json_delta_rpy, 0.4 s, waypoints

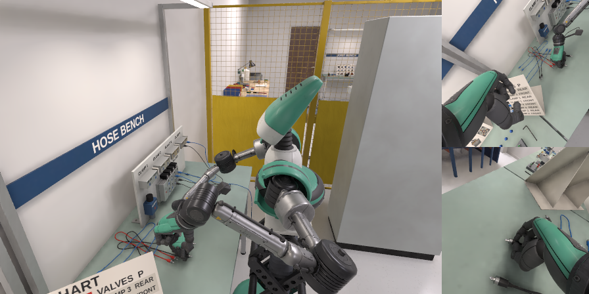R 391 176 5, -20 0 -98, -6 100 1, 0, tips 17 45 108, 17 66 117, 6 44 68, -10 40 61, -21 40 55. L 288 480 382, 0 0 -100, -91 42 0, 10, tips 17 -29 107, 18 -65 108, 6 -44 74, -10 -40 66, -21 -39 60. Base. Camera 77 950 886, 18 -90 -40, -98 -20 -1

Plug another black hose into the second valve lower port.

{"right": {"position": {"x": -1.8, "y": 1.0, "z": -10.9}, "rotation": {"roll": -0.8, "pitch": 0.2, "yaw": 0.2}, "thumb": {"thumb_x": 0.5, "thumb_y": 4.4, "thumb_z": -2.6}, "index": {"index_x": -0.8, "index_y": 4.6, "index_z": 2.0}, "middle": {"middle_x": 0.0, "middle_y": 0.1, "middle_z": -1.9}, "ring": {"ring_x": -0.2, "ring_y": 0.7, "ring_z": -2.2}, "little": {"little_x": 0.1, "little_y": 0.6, "little_z": -1.5}}, "left": {"position": {"x": 1.9, "y": 2.2, "z": -1.4}, "rotation": {"roll": -0.1, "pitch": 0.1, "yaw": 0.0}, "thumb": {"thumb_x": -0.1, "thumb_y": 0.2, "thumb_z": -0.7}, "index": {"index_x": -0.5, "index_y": 0.2, "index_z": 0.2}, "middle": {"middle_x": -0.1, "middle_y": 0.0, "middle_z": 0.4}, "ring": {"ring_x": -0.8, "ring_y": 0.1, "ring_z": 0.2}, "little": {"little_x": 0.5, "little_y": -0.6, "little_z": -0.3}}, "base": {"forward": 0.1, "left": 0.0, "turn_left": 0.0}}
